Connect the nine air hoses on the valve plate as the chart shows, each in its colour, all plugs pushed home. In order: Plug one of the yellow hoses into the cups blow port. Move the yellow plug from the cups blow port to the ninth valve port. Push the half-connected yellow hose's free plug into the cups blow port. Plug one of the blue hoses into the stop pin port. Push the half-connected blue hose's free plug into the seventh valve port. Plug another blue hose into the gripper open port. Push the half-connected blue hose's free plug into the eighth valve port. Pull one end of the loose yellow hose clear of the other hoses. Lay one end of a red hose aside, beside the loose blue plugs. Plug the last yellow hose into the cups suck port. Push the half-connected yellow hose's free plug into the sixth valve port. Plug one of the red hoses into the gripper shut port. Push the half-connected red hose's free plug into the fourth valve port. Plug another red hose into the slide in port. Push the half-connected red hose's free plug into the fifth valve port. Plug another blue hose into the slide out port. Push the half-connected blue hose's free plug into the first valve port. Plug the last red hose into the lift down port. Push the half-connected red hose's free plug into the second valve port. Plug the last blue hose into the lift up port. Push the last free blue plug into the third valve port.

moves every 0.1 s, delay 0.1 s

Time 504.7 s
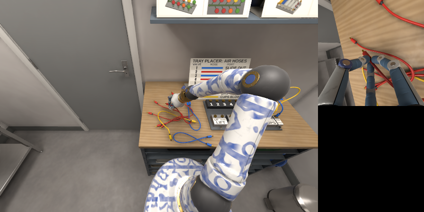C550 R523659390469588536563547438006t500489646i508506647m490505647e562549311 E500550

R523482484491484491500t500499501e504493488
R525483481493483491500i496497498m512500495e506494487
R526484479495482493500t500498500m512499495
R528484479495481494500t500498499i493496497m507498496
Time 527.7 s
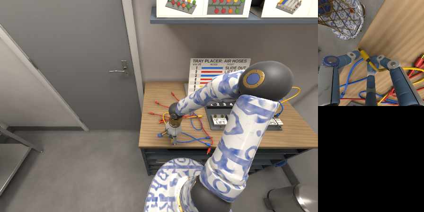C550 R518672339499600501491499600019t500464646i508504647m493504647e559546308 E500550

R500499503481500498500
R500500505476500498500
R499500504476500498500
R499500503476500498500e507539532
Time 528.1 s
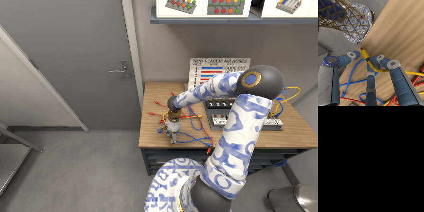C550 R518672340501597476491524597019t500464646i508504647m493504647e565558320 E500550

R500501503477500499500
R501501503485500499500
R500501501
hold
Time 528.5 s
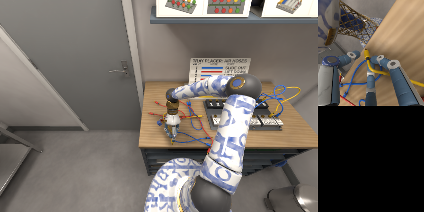C550 R518672340503587451492549587019t500464646i508504647m493504647e566569328 E500550

hold
hold
hold
hold
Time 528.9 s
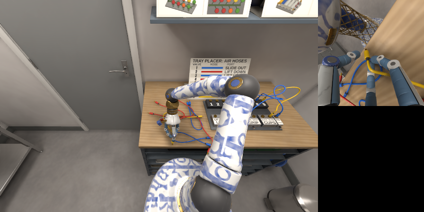C550 R518672340503587451492549587019t500464646i508504647m493504647e566569328 E500550

hold
Rt500508500
Rt500506502
Rt500506502
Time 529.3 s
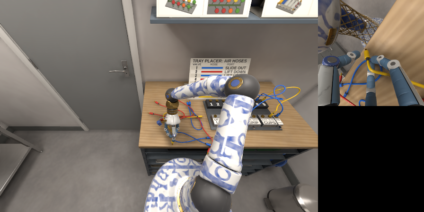C550 R518672340503587451492549587017t500468647i508504647m493504647e566569328 E500550

Rt500507501
Rt500510499
Rt500509498
hold
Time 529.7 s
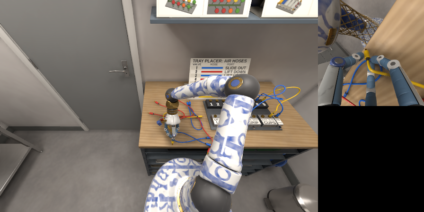C550 R518672340503587451492549587011t500477648i508504647m493504647e566569328 E500550

hold
Rt500501500
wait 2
Rt500505501
hold
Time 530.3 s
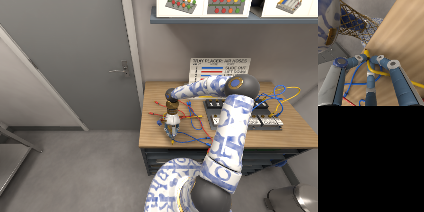C550 R518672340503587451492549587008t500481647i508504647m493504647e566569328 E500550

Rt500505501
Rt500505501
Rt500505501m501498499
Rt500507500m502496498
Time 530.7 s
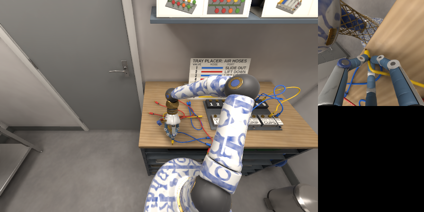C550 R518672340503587451492549587006t500485649i507504647m492506647e566569328 E500550

Rt500511496m503493497
Rt500513493m504490496
Rt500510494m504489495
hold
